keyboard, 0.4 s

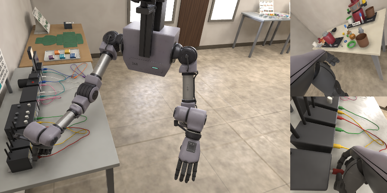R -486 867 642, -21 89 -40, 4 42 91, 0, tips 14 35 107, 22 56 109, 5 45 63, -12 43 56, -28 41 50. L 200 721 528, 0 100 0, 32 0 95, 96, tips 15 12 123, 26 -106 124, 5 -106 125, -16 -106 122, -40 -102 103. Base. Camera 897, 4 57 82, 100 -6 0

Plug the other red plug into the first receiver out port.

R> a3
